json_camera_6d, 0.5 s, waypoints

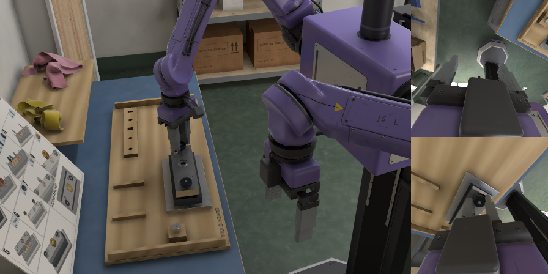R -67 13 1295, 5 82 57, 64 -46 61, 27. L 136 123 808, 5 82 57, -35 -52 78, 94. Base. Camera 837, -5 -82 -57
{"right": {"position": [-0.067, 0.013, 1.295], "rotation": [-0.763, -0.336, 0.552, 0.644, -0.463, 0.609], "gripper": 0.027}, "left": {"position": [0.136, 0.123, 0.808], "rotation": [-0.937, 0.236, -0.259, -0.346, -0.519, 0.782], "gripper": 0.094}, "base": [0.000, 0.000, 0.000]}

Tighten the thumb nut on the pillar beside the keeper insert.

{"right": {"position": [-0.067, 0.014, 1.294], "rotation": [0.300, -0.556, 0.775, 0.953, 0.129, -0.275], "gripper": 0.000}, "left": {"position": [0.136, 0.124, 0.808], "rotation": [-0.937, 0.236, -0.259, -0.347, -0.520, 0.781], "gripper": 0.094}, "base": [0.000, 0.000, 0.000]}
